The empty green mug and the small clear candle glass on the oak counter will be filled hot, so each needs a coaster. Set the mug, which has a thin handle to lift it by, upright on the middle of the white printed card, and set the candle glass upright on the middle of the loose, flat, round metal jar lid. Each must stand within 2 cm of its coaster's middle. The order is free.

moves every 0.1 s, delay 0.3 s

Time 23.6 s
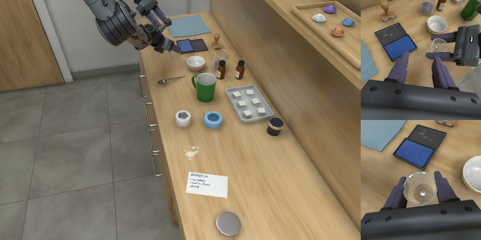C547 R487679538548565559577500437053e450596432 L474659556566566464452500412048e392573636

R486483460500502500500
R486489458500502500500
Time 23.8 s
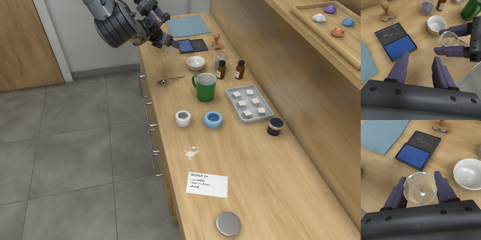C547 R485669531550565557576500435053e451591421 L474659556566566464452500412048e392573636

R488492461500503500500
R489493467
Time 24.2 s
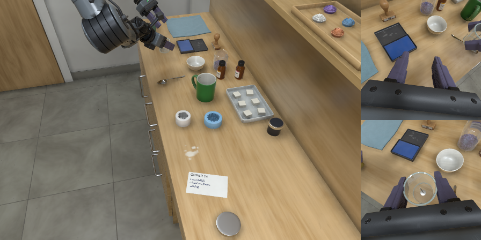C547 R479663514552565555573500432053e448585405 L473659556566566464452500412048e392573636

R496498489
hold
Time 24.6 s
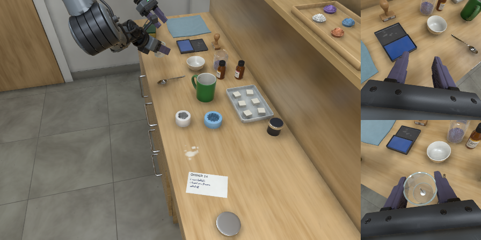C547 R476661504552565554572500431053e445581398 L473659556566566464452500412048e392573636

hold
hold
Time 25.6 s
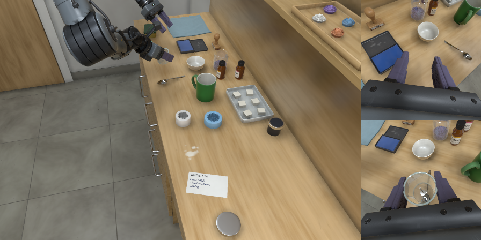C547 R482661489555565552569500427053e445581387 L482659541564566461448500415048e402573627

B515442467
B514446469
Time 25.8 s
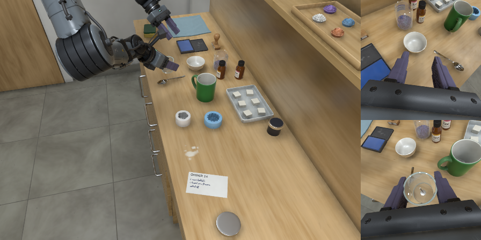C547 R487661473558565549565500424053e446581373 L490659524562566458444500417048e413573615

B513453474
B511463479
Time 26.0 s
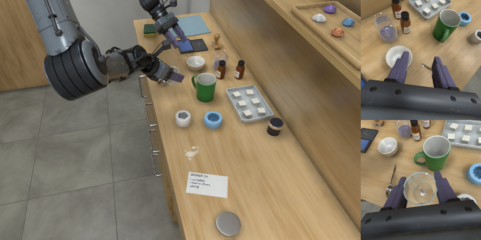C547 R492661455560565546561500421053e445581358 L497659506560566455439500420048e426573601

B507475485
B503488492
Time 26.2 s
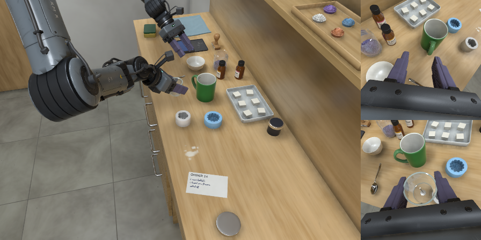C547 R495661439562565543557500418053e444581344 L503659490558566452436500423048e436573588

hold
hold
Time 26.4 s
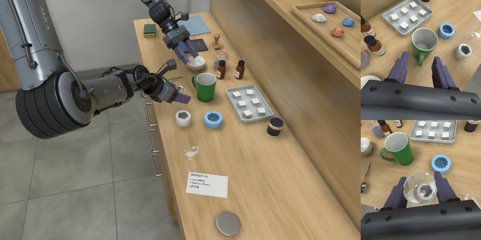C547 R497661427564565541554500416053e442581331 L507659478556566450433500426048e445573575

hold
hold
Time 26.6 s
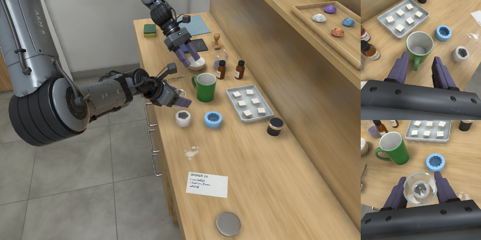C547 R497661426564565541554500416053e442581330 L507659477556566450433500426048e446573574

hold
hold
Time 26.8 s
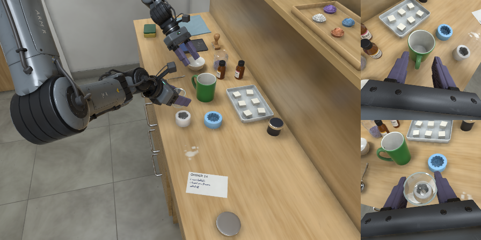C547 R497661427564565541554500416053e442581330 L507659478556566450433500426048e446573574

L500502500
L501510499
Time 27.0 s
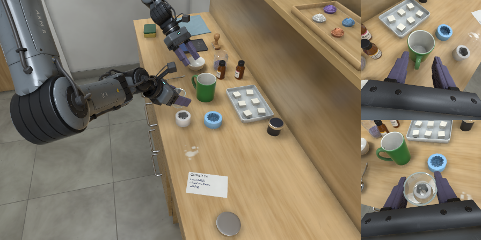C547 R497661427564565541554500416053e442581330 L507659478556566450433500426048e446573575

L502520498500501500500
L503531498
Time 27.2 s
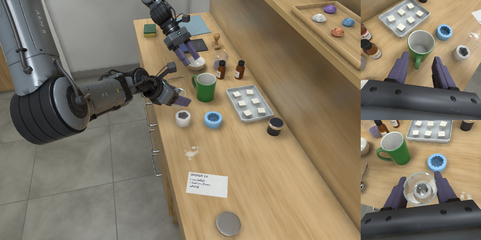C547 R497661427564565541554500416053e442581330 L507659478556566450433500426048e446573574

L504537497500501500500
L505539496
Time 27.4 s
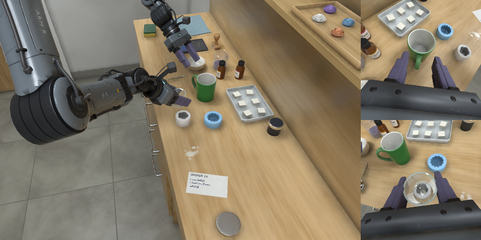C547 R497661427564565541554500416053e442581330 L507663477556566449433500426048e446575572

L506537496
L506530495
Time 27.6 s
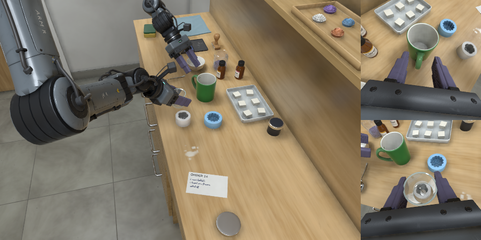C547 R497661427564565541554500416053e442581330 L508672477555566449432500427048e447579568

L506522495
L506514496
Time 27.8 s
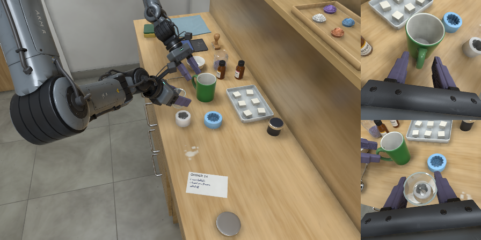C547 R497661427564565541554500416053e442581330 L509678476555566449432500427048e448581566

L504508497
L502504498
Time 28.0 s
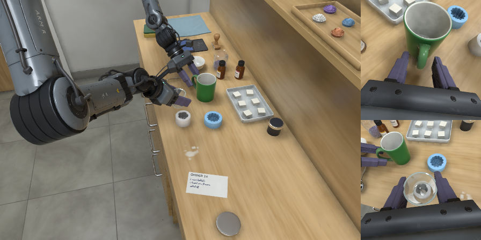C547 R497661427564565541554500416053e442581330 L511685474555566449432500427048e449586559

hold
hold
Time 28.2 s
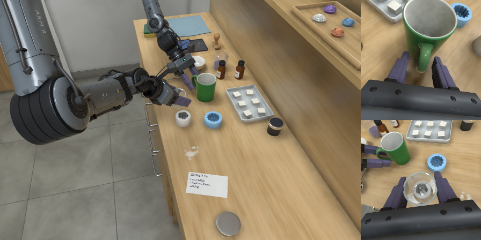C547 R497661427564565541554500416053e442581330 L512687473555566449432500427048e449588557

L500500500500501500460
L500500500500501500460
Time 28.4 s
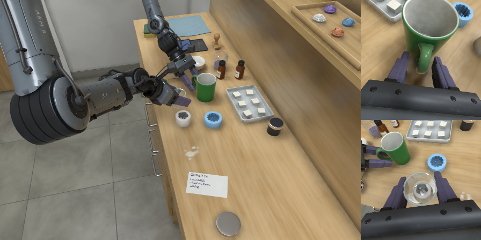C547 R497661427564565541554500416053e442581330 L512687473555566449432500427048e449588557

L500500500500500500460
L500499500
L500499500500500500462
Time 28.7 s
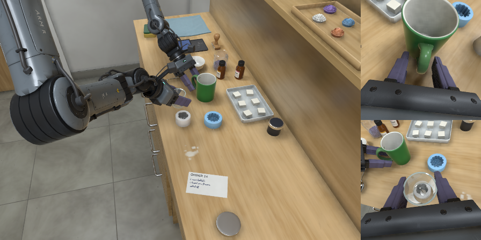C547 R497661427564565541554500416053e442581330 L512687473555566448431500427048e449588557

hold
hold
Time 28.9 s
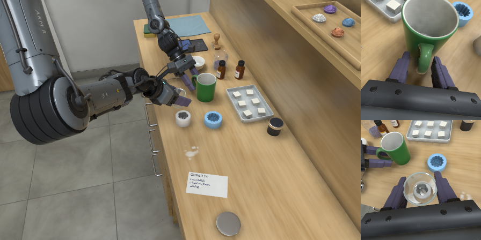C547 R497661427564565541554500416053e442581330 L512687473555566449431500427031e449588557

hold
hold
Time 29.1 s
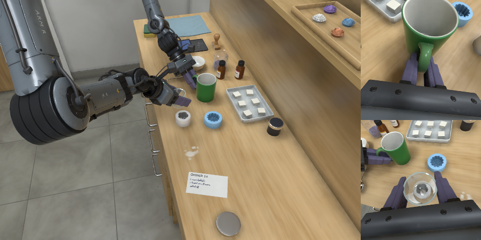C547 R497661427564565541554500416053e442581330 L512687473555566449431500427018e449588557

hold
R508500494 L501494500
R516500487 L501486500
R525499481 L502476499
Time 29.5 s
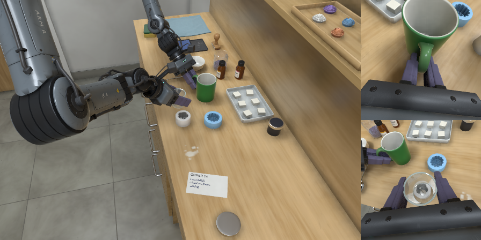C547 R497661427564565541554500416053e442581330 L512687473555566448431500427018e449588557

R529500478500501500500 L501469499
R532500475 L501461500
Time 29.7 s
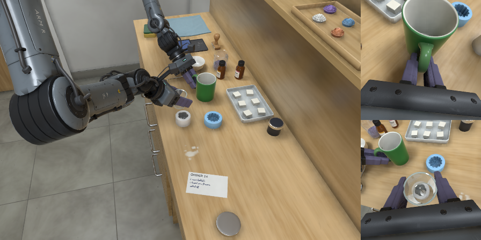C547 R500661424564565541554500416053e443580329 L512685474554567449431500427018e449586559

R533500475500501500500 L502456498499499500500
R532499476500502500500 L506459494
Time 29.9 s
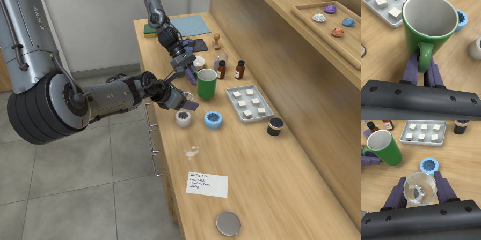C547 R507661419564565540553500415053e444577327 L512678473555566449431500427018e450583562

R528499478 L508467489
R522500482 L511478485500500499500
